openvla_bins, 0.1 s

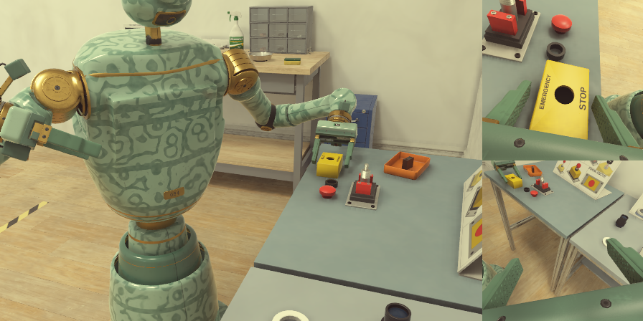R -248 -16 699, 85 32 41, 44 -2 -90, 110. L 250 1 1215, -27 85 -45, -93 -12 33, 80. Base. Camera 1345, -2 -93 -38

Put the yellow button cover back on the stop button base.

128 128 128 128 128 128 255 128 130 128 128 128 128 185 128 128 128
